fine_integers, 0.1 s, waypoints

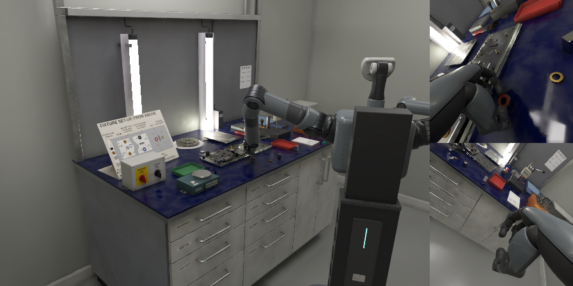R 520 -121 174, 0 0 -100, 54 84 0, 10, tips 17 28 108, 26 65 109, 6 44 75, -13 40 67. L 400 554 14, 0 -3 -100, -95 -32 1, 11, tips 17 -26 108, 25 -64 109, 6 -44 70, -13 -41 62. Base. Camera -1460 244 733, 91 26 -32, 27 -96 0
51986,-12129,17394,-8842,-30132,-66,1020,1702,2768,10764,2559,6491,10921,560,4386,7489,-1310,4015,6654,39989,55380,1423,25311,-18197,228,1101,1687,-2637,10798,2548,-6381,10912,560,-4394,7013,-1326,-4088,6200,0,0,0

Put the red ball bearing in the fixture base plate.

51981,-12148,17431,-8893,-30146,-73,1070,1616,2735,10763,2531,6498,10917,560,4380,7457,-1318,4025,6620,40015,55390,2579,25349,-18235,113,0,1789,-3237,10546,2499,-5633,10560,560,-4392,6905,-1323,-4157,6033,-31,0,-6
